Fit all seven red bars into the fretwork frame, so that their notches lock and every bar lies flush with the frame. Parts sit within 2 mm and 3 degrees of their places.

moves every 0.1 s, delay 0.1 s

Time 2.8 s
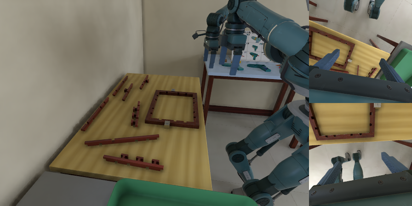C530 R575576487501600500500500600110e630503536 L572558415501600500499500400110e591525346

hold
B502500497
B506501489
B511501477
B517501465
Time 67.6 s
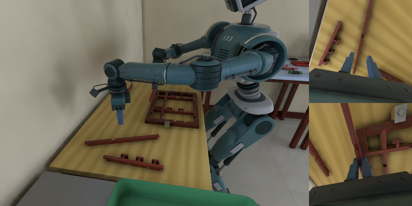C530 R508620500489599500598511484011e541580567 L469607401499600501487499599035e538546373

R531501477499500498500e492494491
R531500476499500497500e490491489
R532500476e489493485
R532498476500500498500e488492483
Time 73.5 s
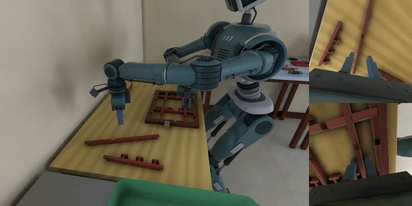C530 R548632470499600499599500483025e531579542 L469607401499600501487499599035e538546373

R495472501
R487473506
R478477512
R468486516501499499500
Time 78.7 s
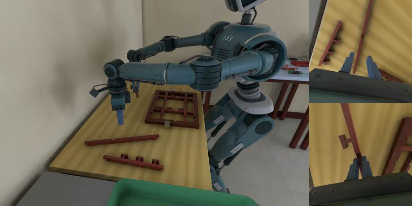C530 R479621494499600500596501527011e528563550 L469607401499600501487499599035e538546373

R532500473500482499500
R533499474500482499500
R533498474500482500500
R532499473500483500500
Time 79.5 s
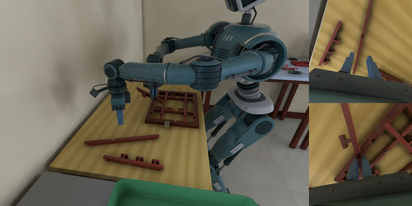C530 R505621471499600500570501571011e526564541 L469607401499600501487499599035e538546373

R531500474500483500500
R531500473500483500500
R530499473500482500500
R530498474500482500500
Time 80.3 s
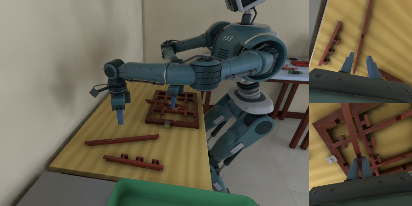C530 R530621448500600499527501596011e526565522 L469607401499600501487499599035e538546373

R513513489499492500500
R507514494500496500500e504511494
R504512497
R503509499
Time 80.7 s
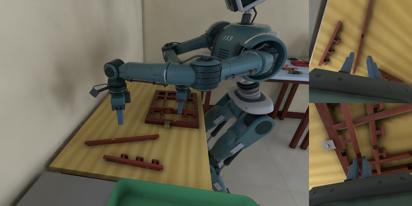C530 R536627444500600499517501599011e527569518 L469607401499600501487499599035e538546373

R501505500
R500502500
hold
hold
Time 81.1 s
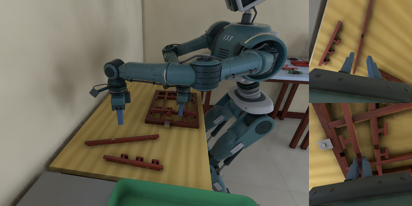C530 R536628444500600499517501599011e527569518 L469607401499600501487499599035e538546373

R499500500
R498501500
R498502500501500500500
R499503501
R500503501
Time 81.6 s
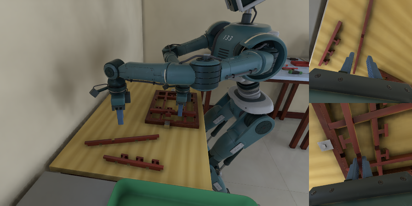C530 R535629444500600500517500599011e528570518 L469607401499600501487499599035e538546373

hold
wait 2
R500500500
R499501499
R499503499
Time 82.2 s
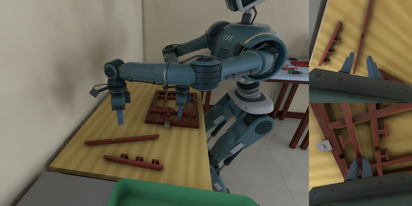C530 R535630444500600500517500599011e528570518 L469607401499600501487499599035e538546373

R500504499
R500504500
R500504500500499500500
R499503500
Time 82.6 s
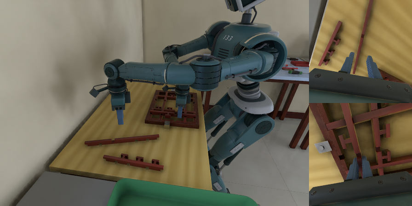C530 R535632444500600500517500599011e528571518 L469607401499600501487499599035e538546373

hold
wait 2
R501501499
R501501500
R501502500
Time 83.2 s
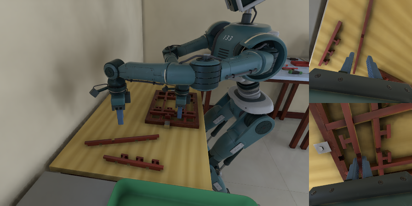C530 R535632444500600500517500599011e528571518 L469607401499600501487499599035e538546373

R501503500
R501503500
hold
R501501500
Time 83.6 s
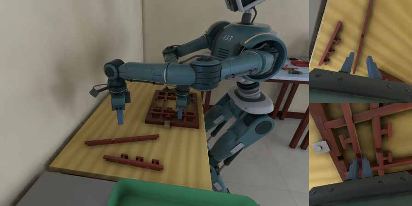C530 R535633444499600500516500599011e528571518 L469607401499600501487499599035e538546373

R500502500
R500503500
R500503500
R500503500
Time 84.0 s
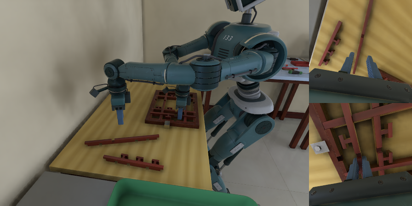C530 R535634444500600500516500599011e528572518 L469607401499600501487499599035e538546373

R500504500
R500503500
R500502500
R500502500
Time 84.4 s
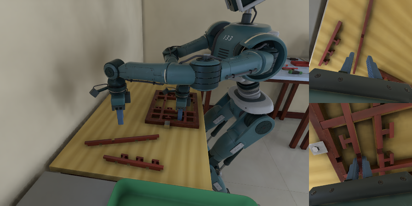C530 R535635444500600500516500599011e528572518 L469607401499600501487499599035e538546373

hold
hold
hold
R500501499500500500514
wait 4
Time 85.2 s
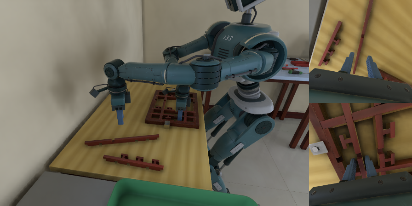C530 R535635443500600500516500599025e528572517 L469607401499600501487499599035e538546373

hold
R499493500 L500501500
R498485500 L500503500
R498476501 L500505500
R499470503 L500507500
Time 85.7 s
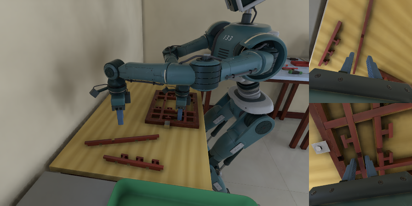C530 R535631444500600500516500599025e527569518 L469608401499600501487499599035e538546373

R501467510 L500509500
R502468518500500500503 L500510499
R502474529 L500510499
R501481538 L500509500
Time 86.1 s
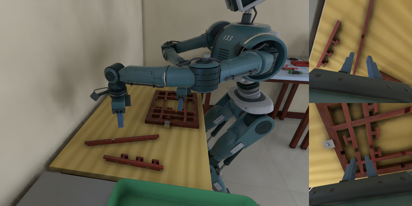C530 R535618449500600499516501599025e525563525 L469612401499600501487499599035e538548373

R501484544 L501510500
R501484546501500500505 L501510500
R502486547 L500510500
R502488547 L499510500500500500497
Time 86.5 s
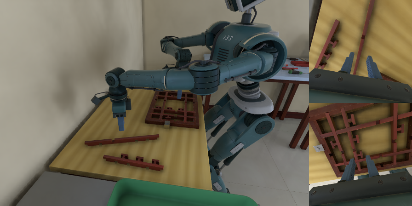C530 R536611468499600500516501599030e525559544 L469616401499600501487499599035e538550373

R502488547 L499510500
R502488547 L500510500
R502489548 L500509500
R503489549500501499503 L500509501
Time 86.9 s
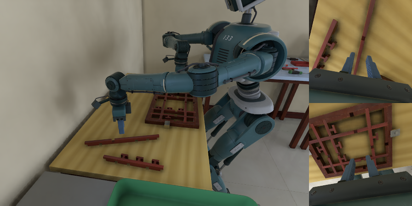C530 R537605490499600500516501599030e532556564 L469621401500600501487499599032e538552374

R504489548 L499509500
R504488547 L500510500
R503488545 L500511500
R503490544501500500503 L500511501
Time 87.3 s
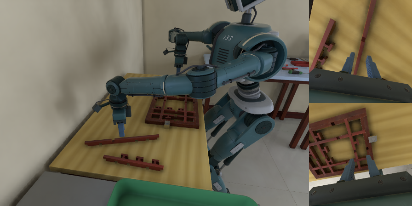C530 R539600508500600499517501599033e546553584 L469624401500600501487499599032e537554375

R502490544 L499510500
R501488544 L500510499
R501487545 L500509499
R501488546501500499503 L499509500
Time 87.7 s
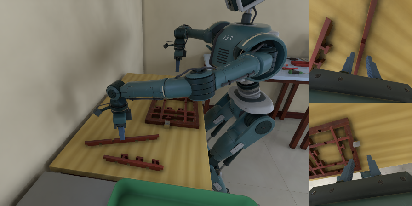C530 R540596526500600499517501599036e565550599 L469629401500600501487499599032e537556376

R502488547 L499509501
R502489546 L500510501
R503489541 L501509500
R502490536 L501508500
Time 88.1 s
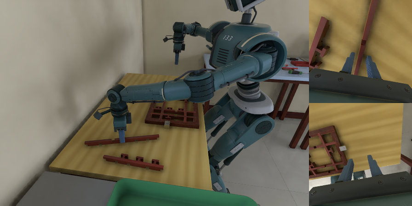C530 R541591546500600500517500599039e587547606 L469633401500600501487499599032e537558377

R501492528 L500506501
R500496521
R500498511 L500502501
hold
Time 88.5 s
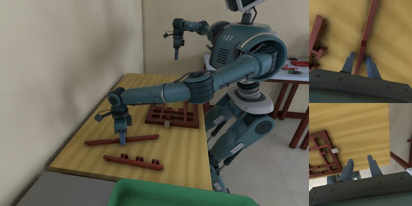C530 R541588557500600500517500599039e595546608 L469635401499600501487499599032e537559377

hold
hold
L500499500500500500468
hold
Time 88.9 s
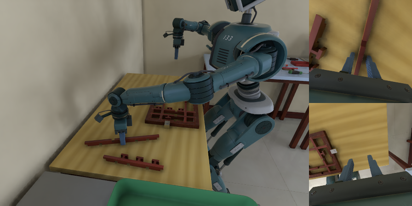C530 R541588557500600500517500599039e595546608 L469635401499600501487499599032e537559377

hold
hold
hold
hold
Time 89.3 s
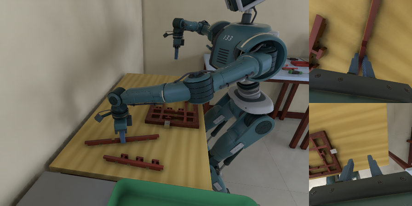C530 R541588557500600500517500599039e595546608 L469635401499600501487499599011e537559377

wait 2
L500495500
L501488500
L501479500
L501474500500501500500
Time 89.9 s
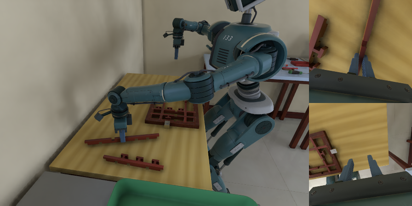C530 R541588557500600500517500599039e595546608 L469632401499600501487499599011e537556376

L504474504500503500500
L508477510500506500500
L514484515500510500500
L518492518500514499500
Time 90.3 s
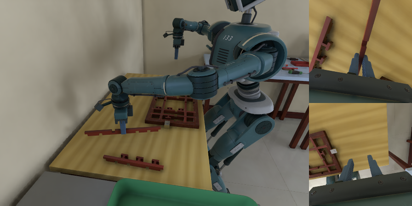C530 R541588557501600500517500599039e595546608 L471621404499600500494499600011e539552372

L519499520500517499500
L519501520500517500500
L521500521500517500500
L522499522500518500500
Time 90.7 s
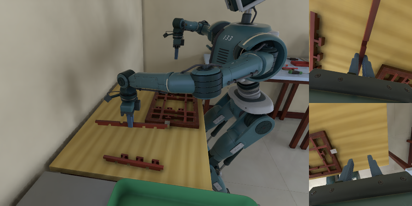C530 R541588557501600500517500599039e595546608 L480621412499600500517500598011e541551370

L522500522500518499500
L521502523500517499500
L521502524500517500500
L522501524500517500500e499496501
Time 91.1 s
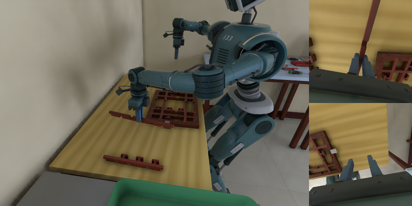C530 R541588557501600500517500599039e595546608 L490621423500600500545500589011e541551370

L522499523501517500500
L522498523501517499500
L522499524500518499500
L522500524500518500500
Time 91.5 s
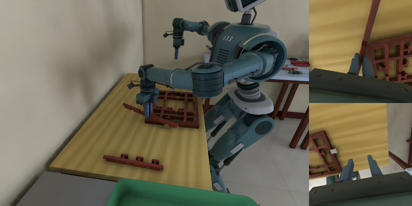C530 R541588557500600500517500599039e595547608 L499621431500600501564499577011e540550371

L522500523500517500500
L522500522500517500500
L522500522500517500500
L521500521500517500500
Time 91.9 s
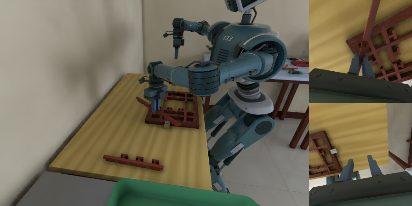C530 R541588557500600500517500599039e595547608 L508621441500600501581500558011e537550374

L520500522500518499500
L521500523500518499500
L521501524500517500500
L521501524501517500500
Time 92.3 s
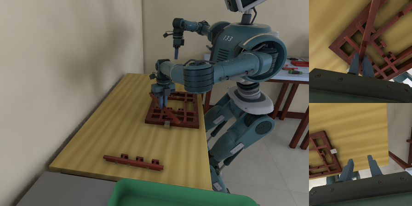C530 R541588557500600500517500599039e595547608 L518621451500600500595500532011e534550380

L521501524501517500500
L521500523500517500500
L521500522500517500500
L521501523500517500500e492499521
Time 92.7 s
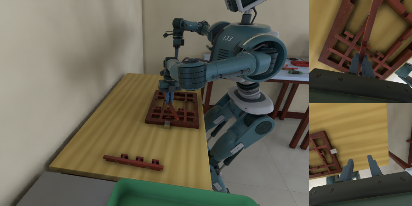C530 R541588557501600500517500599039e595547608 L526621460500600500599500511011e531551388

Re501499500 L521502522500517500500e492499522
L520504520500515500500e493500522
L515509514500511500500
L510512509500507499500
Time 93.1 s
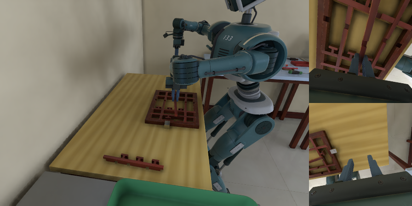C530 R541588557500600500517500599039e595548608 L534622469500600500599500488011e528552396

L506513505501504499500
L502513503
L500509501
L500505500
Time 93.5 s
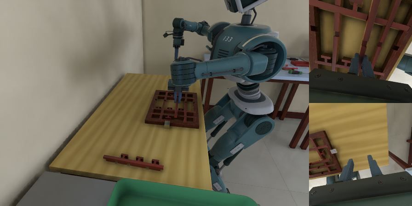C530 R541588557500600500517500599039e595548608 L536628471501600501598499482011e528555398

hold
hold
hold
L500500499
L499501499499501501500
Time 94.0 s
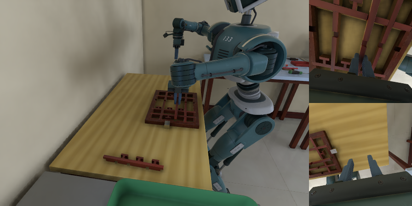C530 R541588557500600500517500599039e595548608 L536629470501600501598499483011e528555398

L498502499
L498502500500500500500
L499504500
L500505500
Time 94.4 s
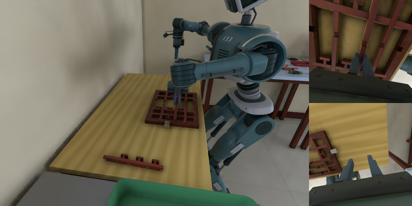C530 R541588557500600500517500599039e595548608 L536630470500600500598500482011e528556398

L500505500
L500505500
L500504499
hold
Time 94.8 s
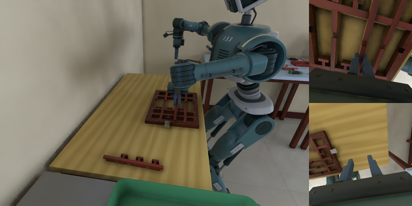C530 R541588557500600500517500599039e595548608 L536631470500600501598500482011e528557398

hold
L500501499
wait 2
L501501499
L501501499500500500500
L502501498501500499500
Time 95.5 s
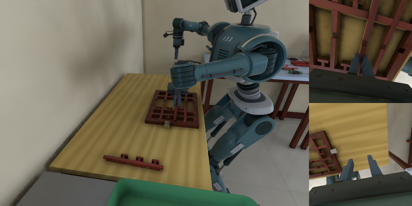C530 R541588557500600500517500599039e595548608 L536632470500600501598500482011e528557398

L501501498
L501502498
L500502499
L501502499
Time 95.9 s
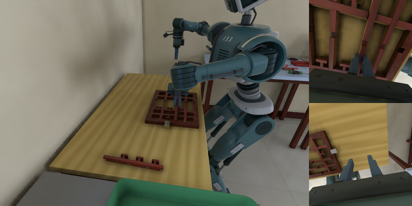C530 R541588557500600500517500599039e595548608 L536632470501600503598499482011e528557397

hold
L500502499499500500500
L500503499
L500504499
L501505499
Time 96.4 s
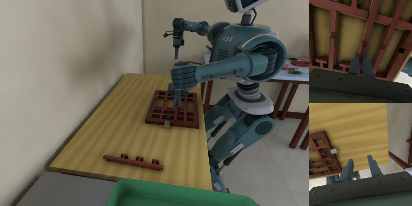C530 R541588557500600500517500599039e595548608 L536633470501600502598500482011e528558398

L501505499
L500506499
L501506499
L500500500500500500500
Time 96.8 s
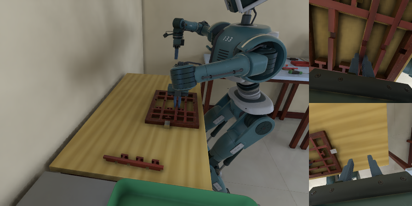C530 R541588557500600500517500599039e595547608 L536634470501600502598500482011e528558398

L500500499
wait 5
L500500500
L500500500500501500500
L500501500
L500502500
L500503500
L500505500
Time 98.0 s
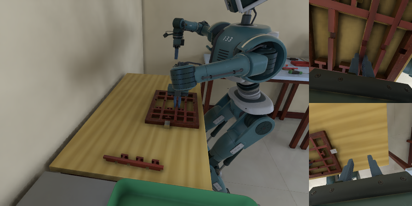C530 R541588557500600500517500599039e595547608 L536634470501600502598500482011e528558398

L500506499
L500506499
L500503499
L500504499
hold
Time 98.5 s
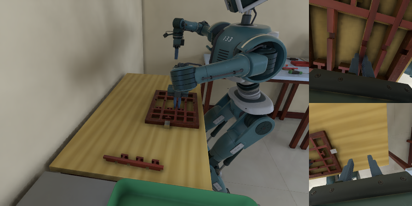C530 R541588557500600500517500599039e595547608 L536635470501600503598500481011e528559398

hold
L500503499
L500502499499500500514
hold
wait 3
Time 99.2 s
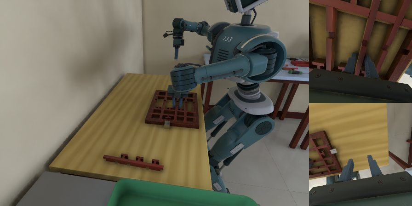C530 R541588557501600500517500599039e595548608 L536635470501600502598500482025e528559398

hold
L500492500
L500484500
L499476500
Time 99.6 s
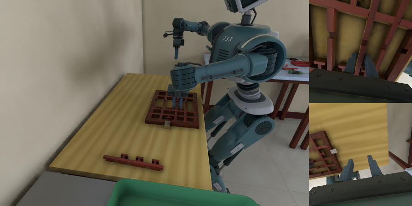C530 R541588557500600500517500599039e595548608 L536632470501600502598500481025e528557397

L497473497500498500500
L494475488500495500500
L491480478500491499504
L487488470500487499500
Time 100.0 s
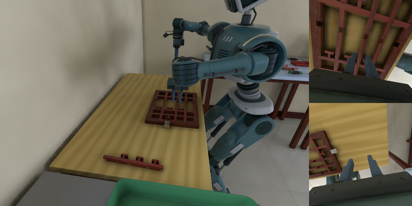C530 R541588557500600500517500599039e595548608 L534622465501600502599499488026e530551391

L484496464500484500505
L481501461499483500500
L481503460499483500503
L481502459499482500500
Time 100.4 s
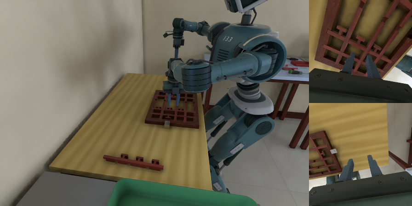C530 R541588557500600500517500599039e595548608 L526621450501600502599499512034e536551376

L480500457500482500500e522494467
L480498457500482500500e522494471
L480498458500482500505
L480499459499482499500
